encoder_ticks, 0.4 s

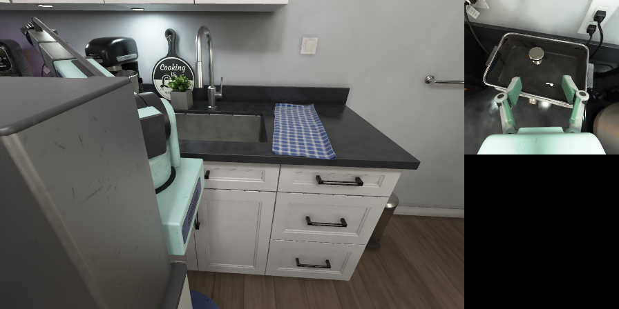R joints -48 100 207 207 -29 -59 39, 791 687 1154, 74 20 -64, 26 -96 0, 75. Torso joints 656. Base. Camera -344 -238 1314, 87 5 -50, 7 -100 1
1500,3188,207,207,1716,1380,2490,75,656,0,0,2048

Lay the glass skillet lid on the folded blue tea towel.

1508,3185,217,217,1725,1389,2479,75,656,0,0,2048
